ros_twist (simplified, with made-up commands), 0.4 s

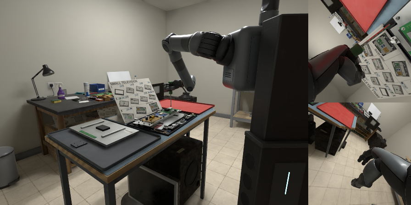R 470 -516 183, 0 0 -100, 84 54 0, 63, tips 16 7 123, 27 86 125, 6 86 125, -16 86 121. L 587 409 189, -26 95 -15, -95 -23 20, 0, tips 23 -35 95, 24 -40 68, 6 -38 65, -13 -37 59. Base. Camera -683 454 370, 98 1 -22, 1 -100 -1

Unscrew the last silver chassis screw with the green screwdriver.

right_twist: {linear: {x: 0.000, y: 0.000, z: 0.000}, angular: {x: 0.00, y: 0.00, z: 0.00}}
right_gripper: {position: 0.062}
right_thumb: {thumb_x: 0.000, thumb_y: 0.000, thumb_z: 0.000}
right_index: {index_x: 0.000, index_y: 0.000, index_z: 0.000}
right_middle: {middle_x: 0.000, middle_y: 0.000, middle_z: 0.000}
right_ring: {ring_x: 0.000, ring_y: 0.000, ring_z: 0.000}
left_twist: {linear: {x: 0.051, y: -0.003, z: 0.000}, angular: {x: 0.00, y: -0.01, z: -0.73}}
left_gripper: {position: 0.000}
left_thumb: {thumb_x: 0.000, thumb_y: 0.000, thumb_z: 0.000}
left_index: {index_x: 0.000, index_y: 0.000, index_z: 0.000}
left_middle: {middle_x: 0.000, middle_y: 0.000, middle_z: 0.000}
left_ring: {ring_x: 0.000, ring_y: 0.000, ring_z: 0.000}
cmd_vel: {linear: {x: 0.000, y: 0.000}, angular: {z: 0.000}}
